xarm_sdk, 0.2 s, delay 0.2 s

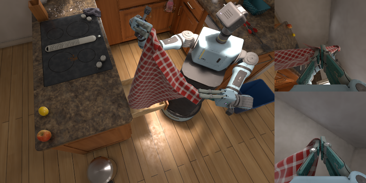R 487 -329 1546, 65 57 50, 38 -82 43, 2. L 520 -24 1330, 36 -92 19, -19 13 97, 2. Camera 923 -159 1970, -39 -20 -90, -45 89 0
right.set_servo_cartesian([486.5, -329.2, 1545.9, 40.9, -48.8, 172.0])
right.set_gripper_position(13)
left.set_servo_cartesian([519.6, -23.8, 1329.7, 79.0, -7.6, 22.7])
left.set_gripper_position(13)

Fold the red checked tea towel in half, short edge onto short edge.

right.set_servo_cartesian([486.9, -331.2, 1547.6, 41.0, -48.3, 170.9])
right.set_gripper_position(0)
left.set_servo_cartesian([521.3, -35.8, 1318.5, 79.8, -5.1, 23.1])
left.set_gripper_position(2)
